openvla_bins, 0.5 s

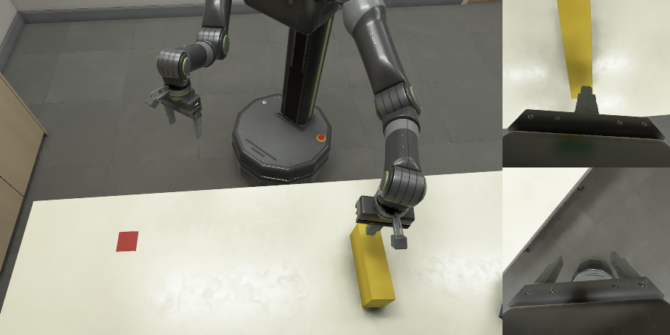R -193 -121 1024, 0 65 76, -83 -43 36, 92. L 287 149 838, 0 54 84, -99 -11 7, 0. Camera 1666, 0 -54 -84

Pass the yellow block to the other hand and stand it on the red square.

128 128 128 128 128 128 213 134 129 134 129 115 108 93
